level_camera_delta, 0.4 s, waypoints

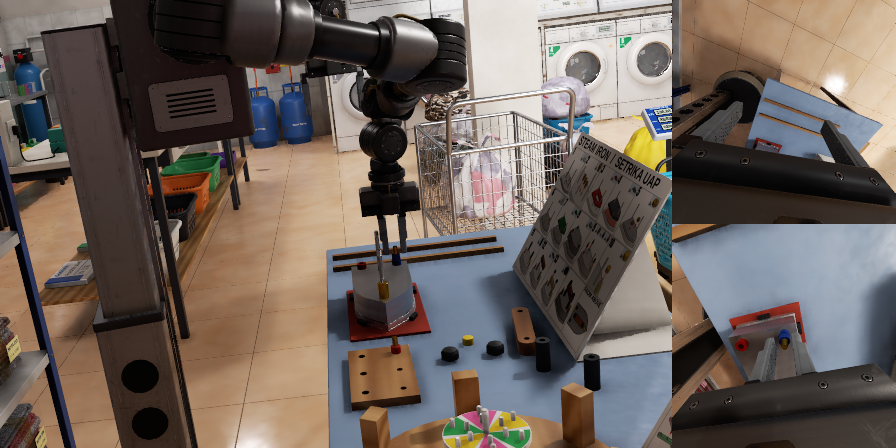R 55 487 1456, 0 100 0, 100 0 0, 23. L -32 254 1806, 0 100 0, 99 0 17, 110. Base. Camera 582, -3 28 96, 99 12 0

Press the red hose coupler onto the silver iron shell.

R514446466500497500511 L500500500500500500500 B500500500
